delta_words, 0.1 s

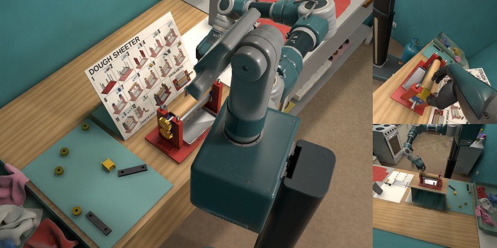R 87 1008 998, -5 100 -9, -61 -10 -79, 42, tips 15 18 125, 24 75 125, 6 75 126, -10 40 66, -21 39 60. Base. Camera 1220, 0 80 60, 100 0 0

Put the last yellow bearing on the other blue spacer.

R left 3 up 2 near 3 open 1t500500500i500500500m500500500r500500499l500500500 B500500500
